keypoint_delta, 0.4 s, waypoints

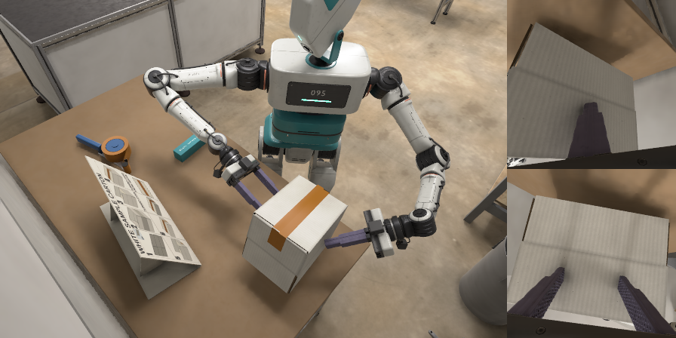R 77 885 579, 67 31 -67, 59 31 74, 90. L 249 895 443, -90 44 -4, 4 -1 -100, 0. Base. Camera 1853, 2 78 63, 100 -3 0

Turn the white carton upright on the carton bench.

R503501506515420509474507457 L494481501500500499500500508 B500500501
